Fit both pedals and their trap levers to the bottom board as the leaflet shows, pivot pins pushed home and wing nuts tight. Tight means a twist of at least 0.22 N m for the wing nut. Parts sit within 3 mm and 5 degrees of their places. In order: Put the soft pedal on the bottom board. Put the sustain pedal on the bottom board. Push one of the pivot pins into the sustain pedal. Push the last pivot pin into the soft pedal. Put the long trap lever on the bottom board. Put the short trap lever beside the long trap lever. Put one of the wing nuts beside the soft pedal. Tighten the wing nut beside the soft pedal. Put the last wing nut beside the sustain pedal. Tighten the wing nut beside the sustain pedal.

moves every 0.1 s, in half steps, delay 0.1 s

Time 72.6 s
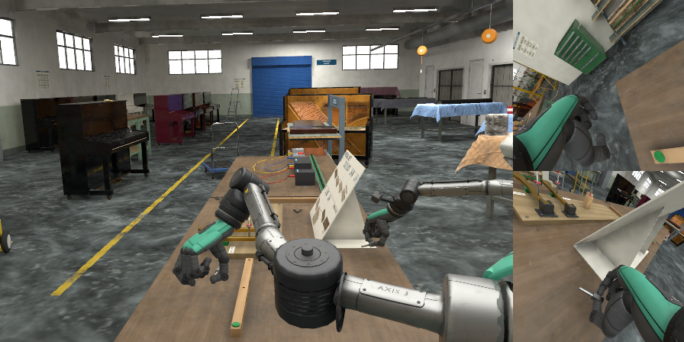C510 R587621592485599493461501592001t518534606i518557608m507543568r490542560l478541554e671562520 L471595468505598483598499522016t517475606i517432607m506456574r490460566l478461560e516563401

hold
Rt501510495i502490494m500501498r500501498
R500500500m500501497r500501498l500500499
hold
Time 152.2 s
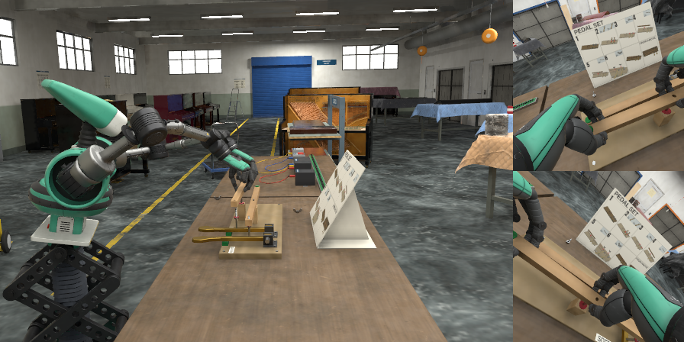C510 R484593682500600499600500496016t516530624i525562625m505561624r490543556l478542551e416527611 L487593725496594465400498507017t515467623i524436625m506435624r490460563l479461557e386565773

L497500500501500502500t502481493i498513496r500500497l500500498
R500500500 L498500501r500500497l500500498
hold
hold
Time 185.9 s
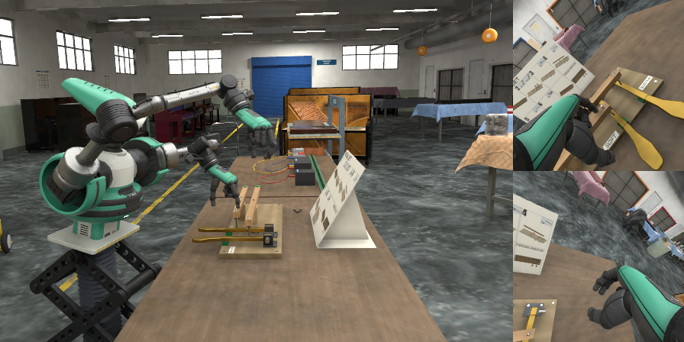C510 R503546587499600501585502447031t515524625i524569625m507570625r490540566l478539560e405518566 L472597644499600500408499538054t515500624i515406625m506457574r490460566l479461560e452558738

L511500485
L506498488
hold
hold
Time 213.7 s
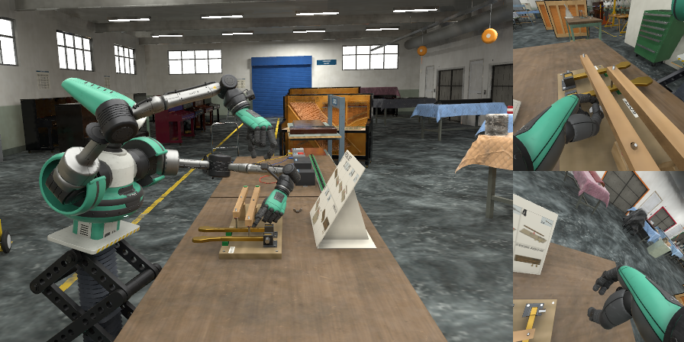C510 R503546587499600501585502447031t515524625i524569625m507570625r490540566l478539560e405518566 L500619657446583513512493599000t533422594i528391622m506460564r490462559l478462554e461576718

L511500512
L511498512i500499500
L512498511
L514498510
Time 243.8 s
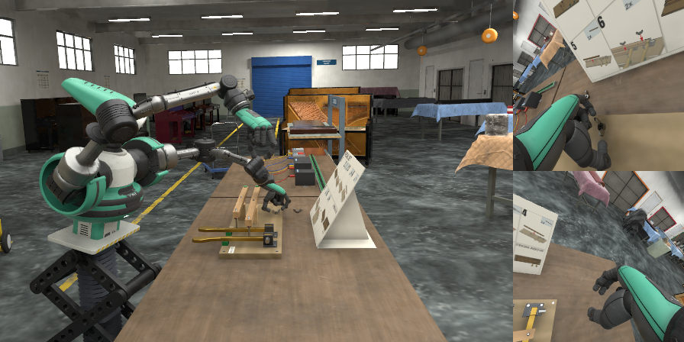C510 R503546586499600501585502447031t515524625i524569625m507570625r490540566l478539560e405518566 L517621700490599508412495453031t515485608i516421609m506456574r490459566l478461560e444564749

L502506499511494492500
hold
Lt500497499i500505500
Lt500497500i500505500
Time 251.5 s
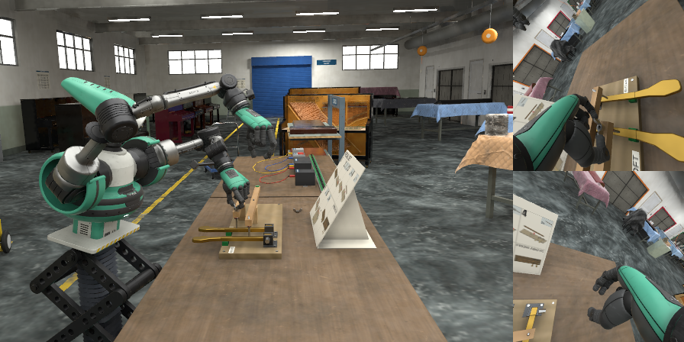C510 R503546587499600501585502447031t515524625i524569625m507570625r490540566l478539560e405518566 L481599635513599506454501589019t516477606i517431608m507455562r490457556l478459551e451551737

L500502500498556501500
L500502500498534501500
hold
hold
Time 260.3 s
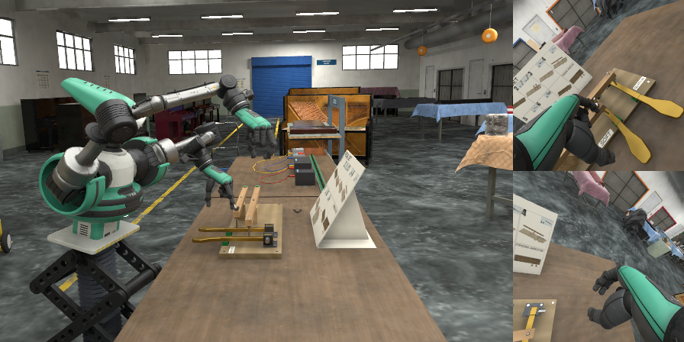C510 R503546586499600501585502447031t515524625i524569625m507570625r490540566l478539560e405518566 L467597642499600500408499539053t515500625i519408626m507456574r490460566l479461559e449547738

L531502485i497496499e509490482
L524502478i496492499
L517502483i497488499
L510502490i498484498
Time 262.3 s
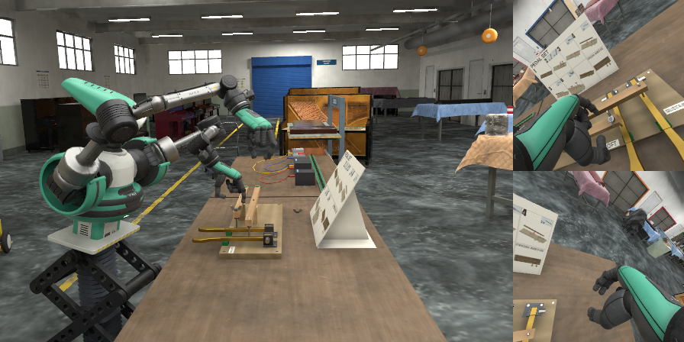C510 R503546586499600501585502447031t515524625i524569625m507570625r490540566l478539560e405518566 L476593639499600498401498484028t517477606i515412626m507456574r490460566l479461559e455538721

L513502484503404500500i501510483e487440390
L510500486502406499500i501509488e470434394
L504502492502410499500i501509496e465444408
L502506496500422500500t500501499i500502500m500500499r500500499l500500499e476472431
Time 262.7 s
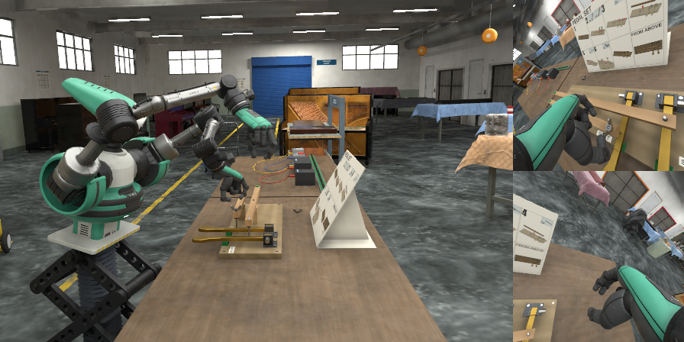C510 R503546586499600501585502447031t515524625i524569625m507570625r490540566l478539560e405518566 L479594636499600499434499425023t517477607i516423608m507456575r490460567l479461560e453527699

L500520500500454500500t500491497i501508497m500500497r500500497l500500497
L500532503t500499500i500503500m499500500r500500499l500501500
L500530503m500500501r500500501l500500501
L500522500t501499500i501504499m500501500r500499500l501500500
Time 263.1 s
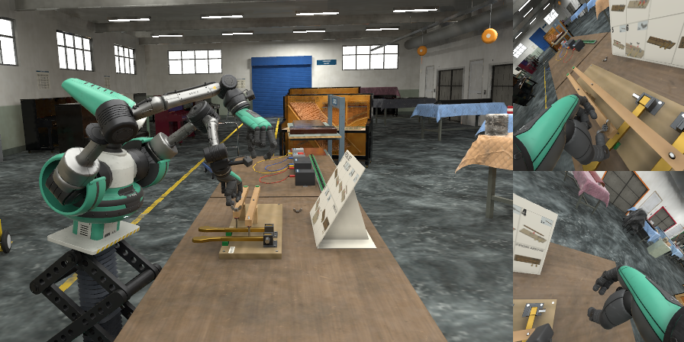C510 R503546586499600501585502447031t515524625i524569625m507570625r490540566l478539560e405519566 L479597635500600499465499406014t517473605i517431606m506456573r490460565l478461558e451525689

L499512498t500501500i500499500m500500501r500500501l501500500
Lt500501500i500499500
Ll500500501
hold
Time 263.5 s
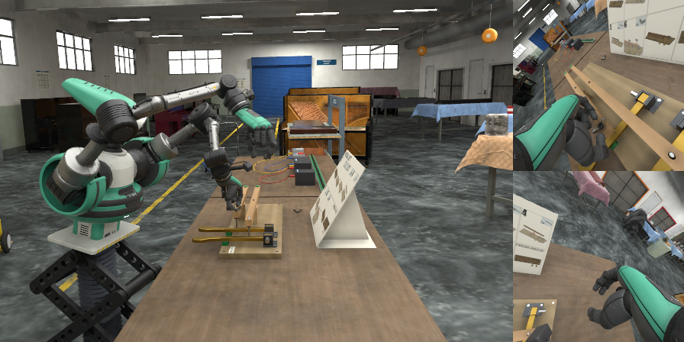C510 R503546586499600501585502447031t515524625i524569625m507570625r490540566l478539560e405519566 L479600635500600499465499406016t517475606i517431607m506457574r490460566l479461559e452526689

Lt500497500i500503500
L503500500t500495500i500504500
L506500501t501496500i501504500
L506500501t501497500i501505500
Li500505500
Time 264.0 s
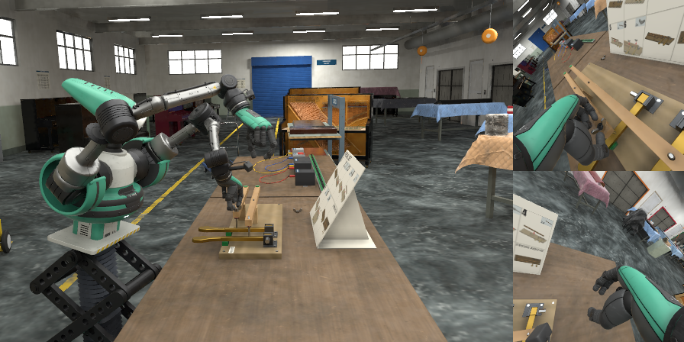C510 R503546586499600501585502447031t515524625i524569625m507570625r490540566l478539560e405519566 L480601635500600499465499406012t517472606i517434607m506457575r490460566l479461560e452527689

Lt500498500
L498500501500506500500t500498500i500505500
L498500501500532500500t500497500i501505500
L500500500500558500500t500497500e493484532
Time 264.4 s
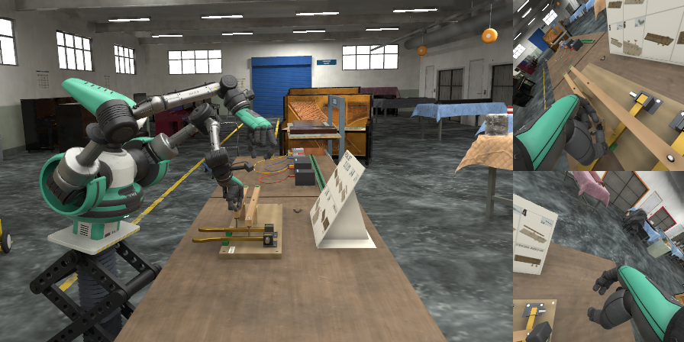C510 R503546586499600501585502447031t515524625i524569625m507570625r490540566l478539560e405519566 L480601635500600499463499407007t518469606i518438608m506457575r490460566l479461560e452527689

L500498500500570500500t500497500i501505500
L498498501499572498500t500497500i500505500
L498498501499572498500t500498498i500503498m500500499r500500499
L500500500498570501500t501491494i502510493m500500497r500500497l500500498e492494559
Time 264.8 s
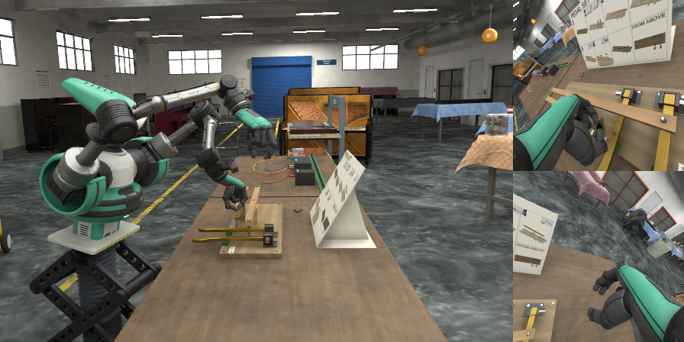C510 R503546586499600501585502447031t515524625i524569625m507570625r490540566l478539560e405518566 L480601635500600499431499428003t518467607i519442608m506457575r490460566l479461560e451524697

L499500498500562500500t501484490i504516488
L499498498500554500500t500485492i503515490m500500497r500500497l501500497
L499498498500552500500t500488493i503513491m500500497r500500497l501499497
L499500498500552500500t500486492i503515490m500500497r500500497
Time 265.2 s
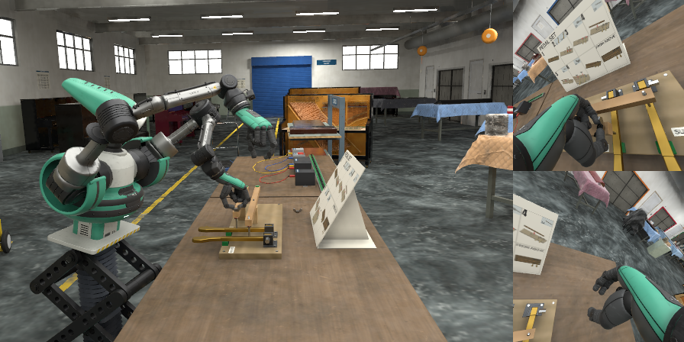C510 R503546587499600501585502448031t515524625i524569625m507570625r490540566l478539560e405518566 L480601636499600499404499472002t519467606i518442608m506456572r490460563l479461558e450524709

L499500498499550498500t500484491i503516489m500500497r500500497l500500498e494512551
L499498498498550501500t500483490i504517488m500500497r500500497l500500498
L499498498498550501500m500500497l500500498
L500500500500550500500m500500497r500499497l500499498
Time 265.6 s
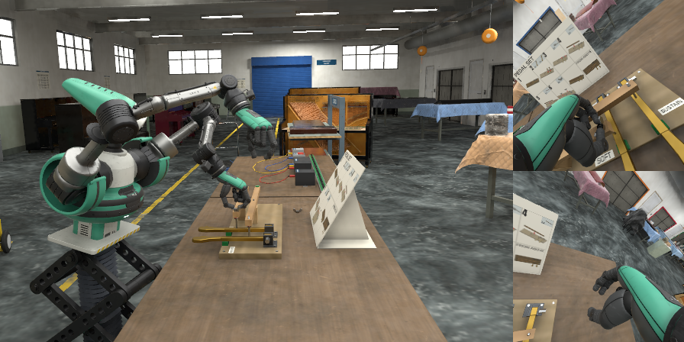C510 R503546587499600501585502448031t515524625i524569625m507570625r490540566l478539560e405519566 L481601636499600500400499504002t520466606i519442608m506456568r491460560l479460555e449527719

L500500500500550500500m500500497l500499498e492520545
L499500498500552500500
L499500498500552500500t498484490m500499498r499499499l500499498
L499500498498552501500
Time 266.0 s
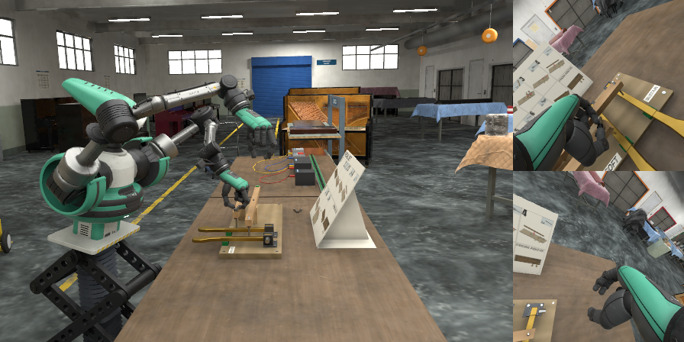C510 R503546587499600501585502447031t515524625i524569625m507570625r490540566l478539560e405519566 L481601636499600500408499539002t520466606i518442608m506456564r491459557l479459552e448531729

L499500498498550501500e494524533
L497500500500548500500r500498499
L497500500500538500500t498482489i504519488
L496500501500526500500
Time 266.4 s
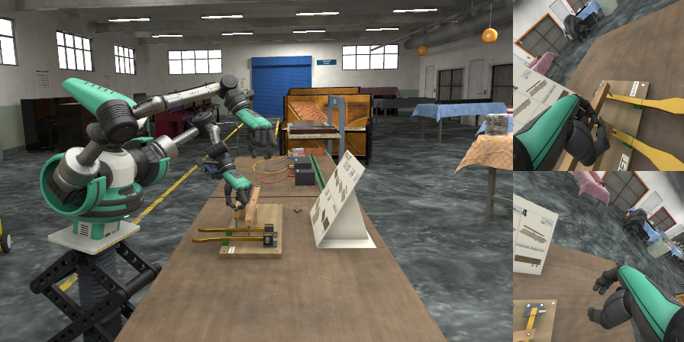C510 R503546587499600501585502447031t515524625i524569625m507570625r490540566l478539560e405519566 L482601636499600500431499572002t522466606i518442608m506455563r490458556l478458551e447536735

L494500499500514500500
L494500499
hold
hold
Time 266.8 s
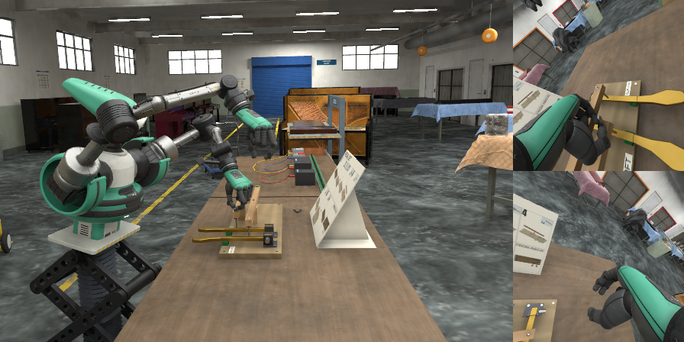C510 R503546587499600501585502447031t515524625i524569625m507570625r490540566l478539560e405519566 L482600636500600500439500579002t524465607i518442609m506455563r490457556l478458551e447538737

L497498500500500500500
hold
Lt497482489i505520487
hold
L498498501500500500500
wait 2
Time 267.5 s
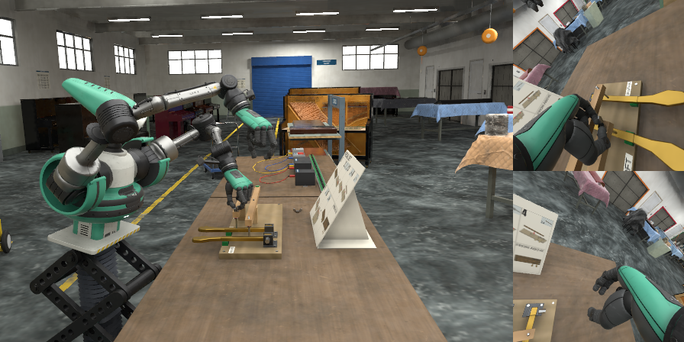C510 R503546587499600501585502447031t515524625i524569625m507570625r490540566l478539560e405519566 L482600636500600500439500579002t524465607i518442609m506455563r490457556l478458551e446538737

hold
L497500500500494503500t498483490i504518488
L494502499500484503500t498492496i502509495
L494502499501478502500t500501500i500500501
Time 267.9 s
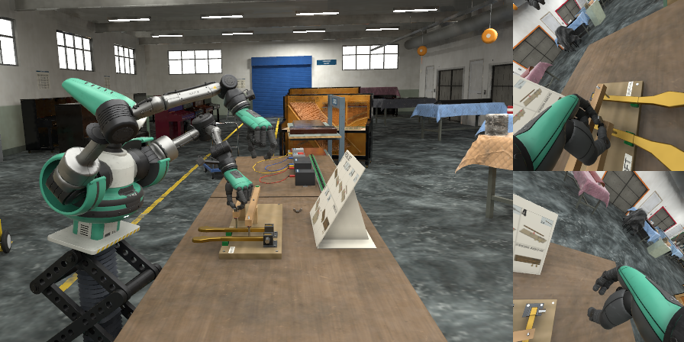C510 R503546586499600501585502447031t515524625i524569625m507570625r490540566l478539560e405519566 L482600636500600500437500578002t523465607i518442609m506455563r490457556l478458551e446538737

L496502498501476502500i500499500
L497502500501478502500t501502500i500498500
L497500500500482500500t501503501i500497500
L497490500500490500500t500505501i499496500
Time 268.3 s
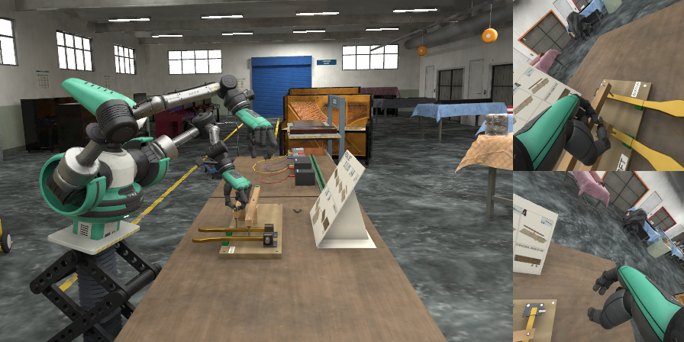C510 R503546586499600501585502447031t515524625i524569625m507570625r490540566l478539560e405519566 L481601636499600500424499565004t524467607i518440609m506455563r490457556l478458551e447536734

L497476500t497508500i498489498m500501505r500502504l500501504
L500460500t495508499i498486497m500502507r500501504l500501503e490484500
L503450505t495506500i499492498m500502508r500502507l501502506e486482505
L517452525500494500500t496503499i500498500m500500506r500500504l500501503
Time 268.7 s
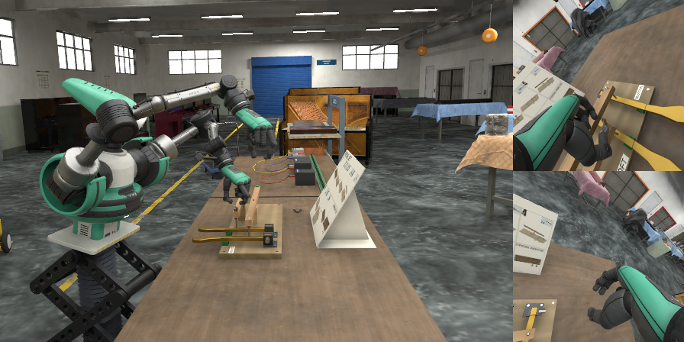C510 R503546586499600501585502447031t515524625i524569625m507570625r490540566l478539560e405519566 L481596636499600500422499563015t521474607i517431608m506457567r490458559l478459553e446534734

L533464548500488500500m500499504r500500504l500500503e485518535
L550486572501486502500i500502500r500500502l500500502e487542548
L562504589501486502500i500501500r500500502e482548554
L573514601500486500500m500500501l500500502
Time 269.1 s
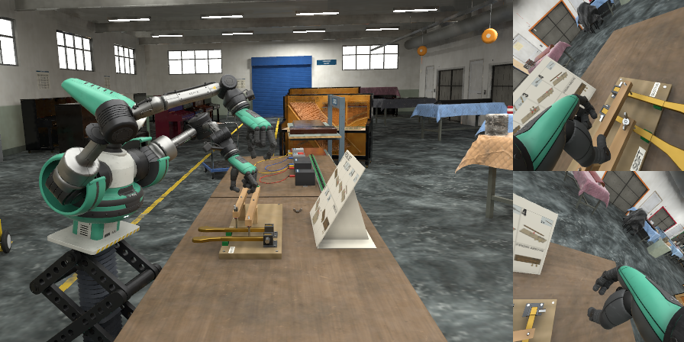C510 R503546586499600501585502447031t515524625i524569625m507570625r490540566l478539560e405519566 L489589647498600500418499557019t517477606i517429608m506457573r490459564l478460558e443537741

L573522605502486499500r500501501l501500501
L574526607502484499500r500501501l501500501
L574528602502484499500r500501501
L575528601502486499500
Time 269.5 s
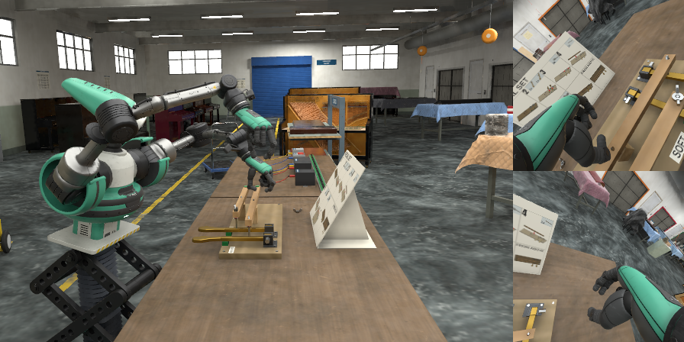C510 R503546587499600501585502447031t515524625i524569625m507570625r490540566l478539560e405518566 L504594669499600500412499547019t517477606i517429608m506457574r490460565l479461559e438548751

L575528601500486500500
L573528601500486500500
L570528600502486499500
L569530598502486499500
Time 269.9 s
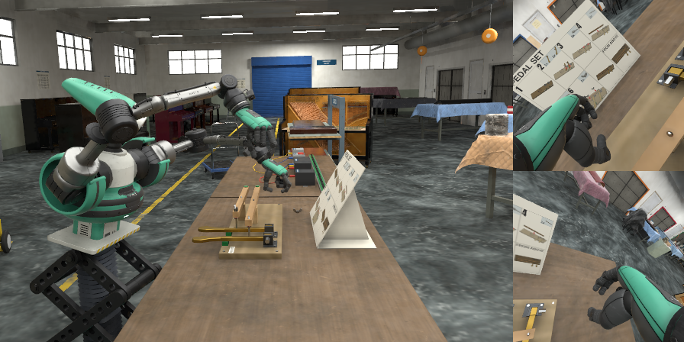C510 R503546587499600501585502447031t515524625i524569625m507570625r490540566l478539560e405518566 L520600690498600499408498539019t517477606i517429608m506457574r490460566l479461559e435554755

L569534596502486499500
L565538589502486499500
L557540582502486499500e512502489
L548540569500488500500
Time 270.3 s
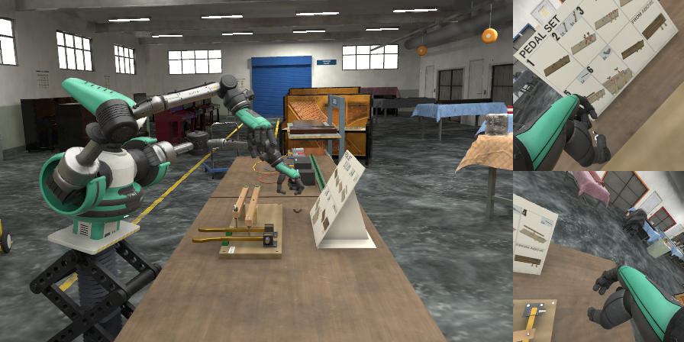C510 R503546587499600501585502447031t515524625i524569625m507570625r490540566l478539560e405518566 L532607707498600500405498530019t517477606i517429608m506457574r490460566l479461559e435557755

L538536551500490497500
L526534533500492497500
L514528517
L506516505500496500500
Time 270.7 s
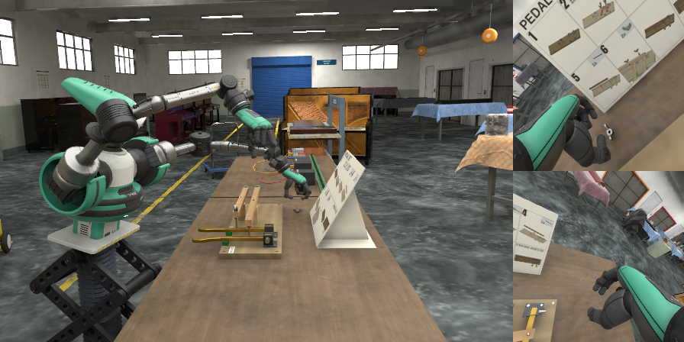C510 R503546587499600501585502447031t515524625i524569625m507570625r490540566l478539560e405518566 L540615719498600500403498523019t517477606i517429608m506457574r490460566l479461559e438558753

L501504502
hold
hold
L499506498t499503500i500497500
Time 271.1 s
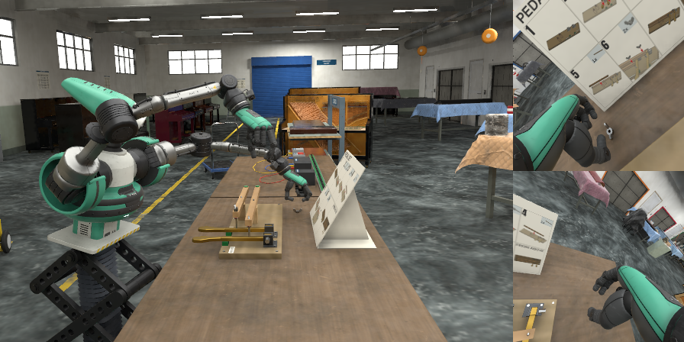C510 R503546586499600501585502447031t515524625i524569625m507570625r490540566l478539560e405518566 L541617720498600500402498521019t517477606i517429608m506457574r490460566l479461559e439558753

L499514498500498500500t498507501i499493500
L499524498502496499500
L499530498
L499530498t500501500
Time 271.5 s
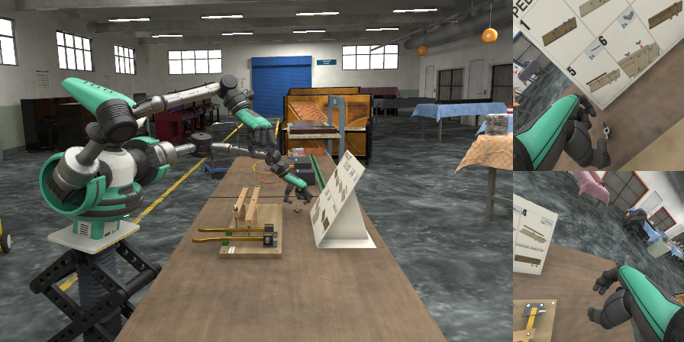C510 R503546586499600501585502447031t515524625i524569625m507570625r490540566l478539560e405518566 L541621720498600500402498520028t515483607i516423608m506457574r490460566l479461559e439559753

L497528500
L498520501
L500514503
L501508502
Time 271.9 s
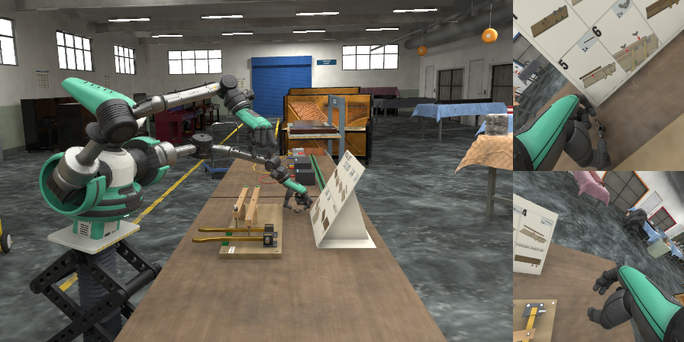C510 R503546587499600501585502447031t515524625i524569625m507570625r490540566l478539560e405518566 L541626720499600500402498520029t516484607i516422608m506457574r490460566l479461559e439560753

L500502500
hold
hold
R493500493 L500500500t501495499i501505500
R486500488
